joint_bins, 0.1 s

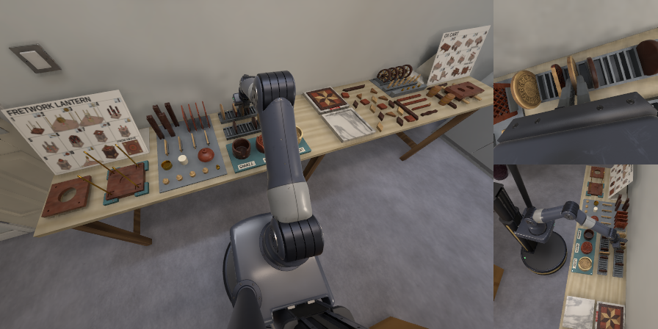R joints 0 61 51 7 36 -12, 781 10 883, 52 6 -85, 12 -99 0, 8. Torso joints 474. Base. Head -12 57. Camera 10 140 1486, 53 -11 -84, -20 -98 0

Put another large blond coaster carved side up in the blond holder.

128 124 127 127 133 129 0 128 128 128 128 128 128
